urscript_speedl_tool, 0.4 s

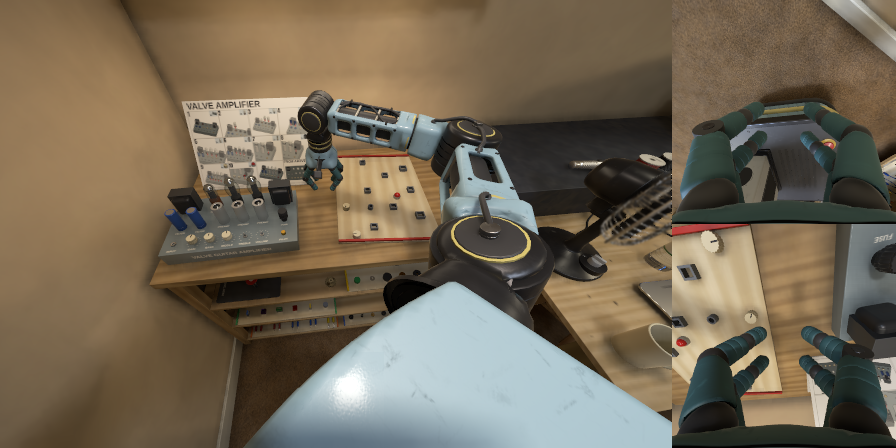R -35 436 529, 3 99 15, -100 2 5, 35, tips 18 -25 131, 19 26 131, -19 25 130, -19 -25 131. L -215 980 -310, 7 99 -7, -60 10 79, 40, tips 19 28 131, 19 -28 131, -19 -28 131, -19 27 131. Base. Head -47 50. Camera 1398, 0 77 64, 100 0 0

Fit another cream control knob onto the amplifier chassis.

speedl(in_tool([-0.040, -0.107, 0.138, -0.06, 0.24, -0.25]), a=5) # right
rq_move(174) # right
set_thumb([0.000, 0.000, 0.000]) # right
set_index([0.000, 0.000, 0.000]) # right
set_middle([0.000, 0.000, 0.000]) # right
set_ring([0.000, 0.000, 0.000]) # right
speedl(in_tool([0.000, 0.000, 0.000, 0.00, 0.00, 0.00]), a=5) # left
rq_move(164) # left
set_thumb([0.000, 0.000, 0.000]) # left
set_index([0.000, 0.000, 0.000]) # left
set_middle([0.000, 0.000, 0.000]) # left
set_ring([0.000, 0.000, 0.000]) # left
set_base([0.000, 0.000, 0.000])
set_head([0.00, 0.00])
